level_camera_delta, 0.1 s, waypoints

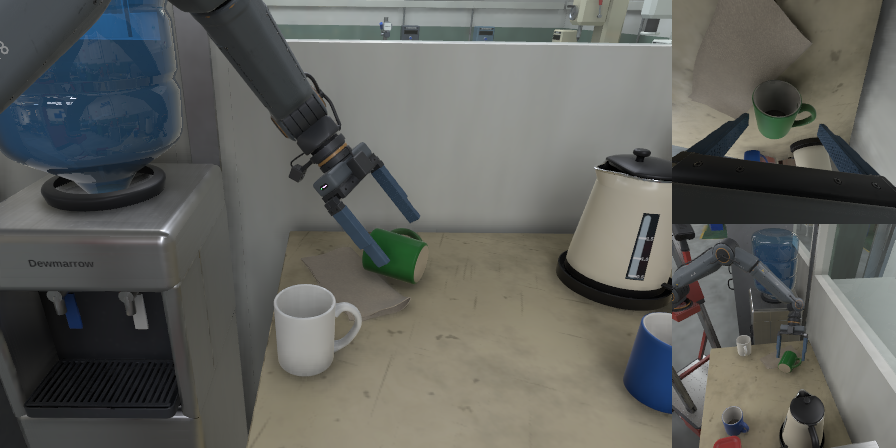R 112 366 736, 63 75 -19, 49 -20 85, 128. Camera 439, 0 42 91, 100 -1 0

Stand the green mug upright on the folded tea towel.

R503525505500500500500
